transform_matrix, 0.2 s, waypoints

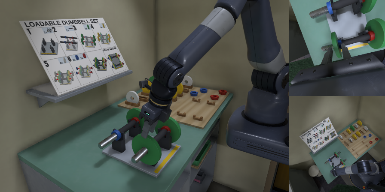R 358 380 157, 34 0 -94, 0 -100 0, 31. Base. Camera 29 863 517, 53 -76 -37, -83 -56 -3
matrix: 0.941 0.000 0.338 0.358 -0.001 -1.000 0.003 0.380 0.338 -0.004 -0.941 0.157; gripper: 0.031
base: 0.000 0.000 0.000

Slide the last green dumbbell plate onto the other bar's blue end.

matrix: 0.941 0.000 0.338 0.370 0.001 -1.000 -0.001 0.328 0.338 0.001 -0.941 0.177; gripper: 0.035
